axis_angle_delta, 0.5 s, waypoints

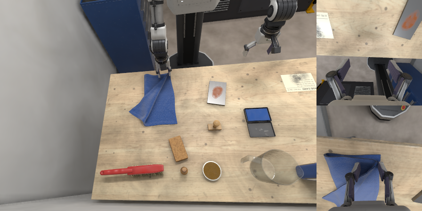R 546 -200 37, 0 0 -100, -13 99 0, 48. L 563 248 160, 0 0 -100, 0 -100 0, 96. Camera 1112 -129 804, -43 -12 -90, 0 99 -13

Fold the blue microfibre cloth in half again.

right position: 2.0 -2.6 4.1; rotation: -0.04 -0.43 -0.90 2.7; gripper: 4.8
left position: 0.0 0.1 0.0
